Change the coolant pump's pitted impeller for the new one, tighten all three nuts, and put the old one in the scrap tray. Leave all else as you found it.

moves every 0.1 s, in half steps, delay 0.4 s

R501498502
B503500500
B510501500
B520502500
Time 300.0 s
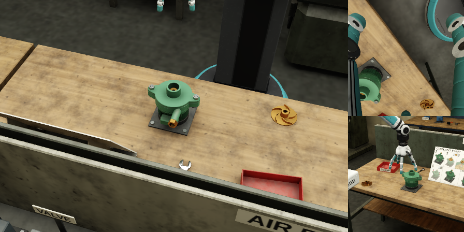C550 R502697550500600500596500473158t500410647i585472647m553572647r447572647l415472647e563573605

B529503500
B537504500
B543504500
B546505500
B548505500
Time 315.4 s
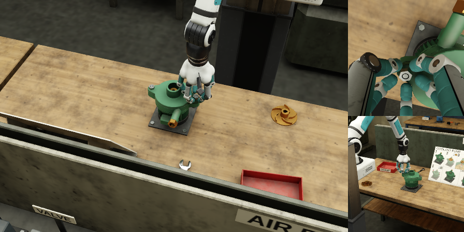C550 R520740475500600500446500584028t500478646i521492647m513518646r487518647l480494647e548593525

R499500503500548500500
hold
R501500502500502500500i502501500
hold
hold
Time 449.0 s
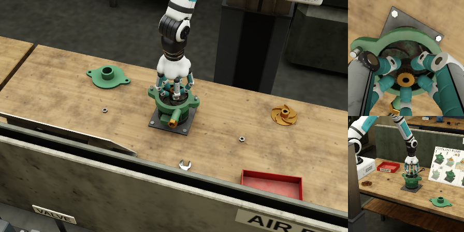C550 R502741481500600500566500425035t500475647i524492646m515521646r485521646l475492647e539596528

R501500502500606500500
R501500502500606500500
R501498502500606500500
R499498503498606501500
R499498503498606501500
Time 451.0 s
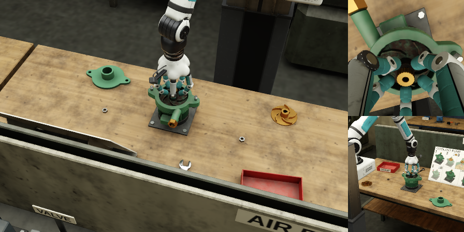C550 R502741481500600500513500599035t500475646i524492646m515521646r485521646l476492647e539596528

R499498503500496500500t500501500i499501500m499499500r501499500l502501500
R499500503t500504500i496501500m497497500r503496500l505502500
R499500503500496500500l505502500
R501500502500494500500t500504500i496501500m497497500r503496500l505502500
R501498502500492500500t500504500i496502500m498496500r503496500l506502499
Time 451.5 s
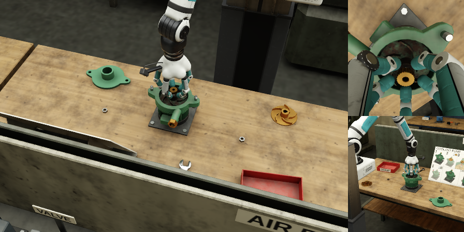C550 R502740481500600500547500588035t500475646i524492646m515521646r485521646l476492647e539596528

R502498504498486501500t500504500i496502500m498496500r503496500l501500499
R500498504498450501500t500499500i495502500m497496500r501500500
R499498503500414500500t500502499i497500499m499498499r502497498l504502498
R501498502500398500500t500506497i493501496m497495497r506493496l510504496
R501498502500394500500t500511495i488502493m494491494r508489493l515506493
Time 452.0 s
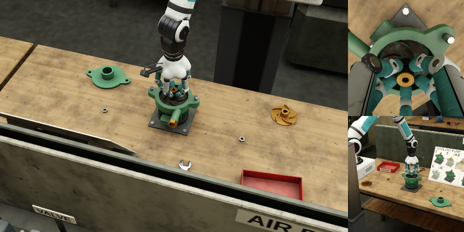C550 R502741481501600500542500591025t500480646i520494647m512517646r488516647l481494647e539596528

R501498502500394500500t500512494i485503491m492489492r509487491l517507491
R501498502500394500500r508487492
R501496502500394500500
R501496502500394500500l516506491
R502496504500394500500r507487492
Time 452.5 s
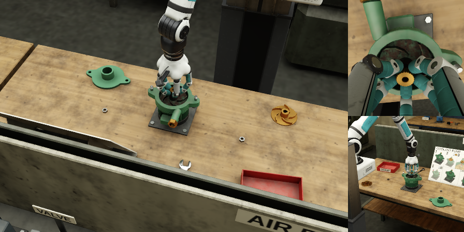C550 R501741481500600500470500595021t500480647i518495646m511514646r490515647l482493647e539596528

R502496504500394500500
R502496504500394500500
R502496504500392500500
R502496504500392500500
R500496504500394500500
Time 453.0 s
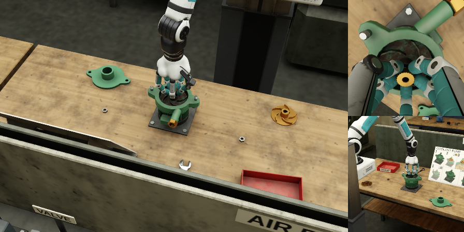C550 R501741481500600500404500527021t500481646i518495646m511514646r490515646l483494647e539596528

R500496504500394500500i485501492l515505492
R500496504500394500500
R500496504500394500500
R500496504500394500500
R500496504500394500500
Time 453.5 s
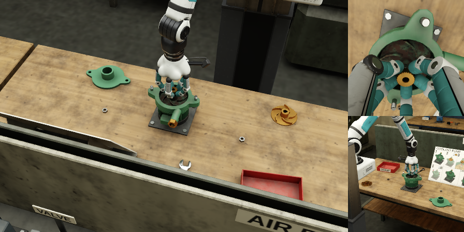C550 R502741481500600500425500433021t500481646i518495646m511514646r490515646l483494647e539596528

R500496504500394500500
R500496504500394500500
R500496504500394500500
R499496503500394500500
R499496503500394500500
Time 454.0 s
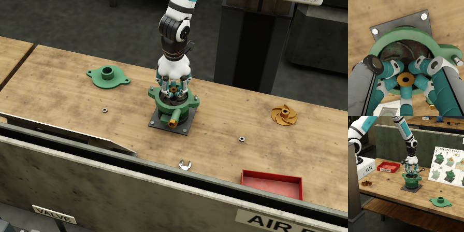C550 R502741481500600500515500401021t500481646i518495646m511514646r490515646l482494647e539595528

R499496503500394500500i485501492r506486492
R499496503500394500500
R499496503500394500500
R499498503500394500500
R499498503498394501500
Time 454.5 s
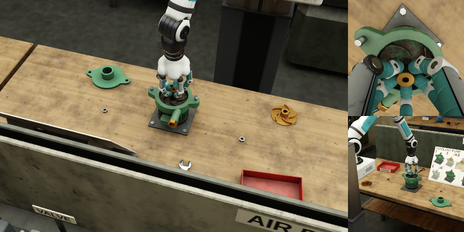C550 R502740481500600500591500459021t500481646i517495646m511514646r490515646l482494647e539595528

R499498503498422501500
R501498502500464500500
Rt500509496i487500494m494492495r506488494l514505493
Rt500508496i489499495m495493496r505490495l512504494
Ri490500495m495494496r504491495l511504494
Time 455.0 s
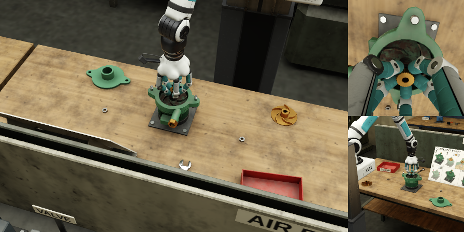C550 R502740481500600500584500554021t500481646i517495646m510514646r489514646l482494647e539595528

Rt500504498i495500498m498497499r502496498l505502498
R501498502500502500500t500501500i500501500m499500500r500500499l501500500
R501498502500508500500t500499500i501500500m500500499r499500500l499500500
R501498502500512500500m500500499
R501498502500536500500t500499499i500499499m500501499r499500499l499500499
R501498502500574500500t500499500i501499500m501501500r499501500
